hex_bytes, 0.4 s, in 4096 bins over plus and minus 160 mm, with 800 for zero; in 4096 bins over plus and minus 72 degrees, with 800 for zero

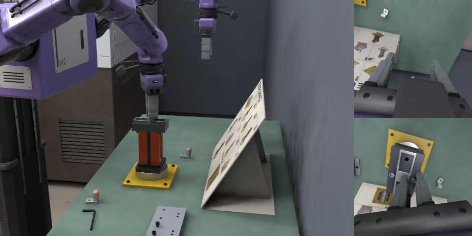R -74 394 1246, 0 100 0, -26 0 96, 16. L 105 262 1516, 0 100 0, 16 1 99, 72. Base. Camera 593, 0 31 95, 100 0 0

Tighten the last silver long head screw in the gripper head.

7FD8038037FF8007FAE4B8008008008008008003CF800800800
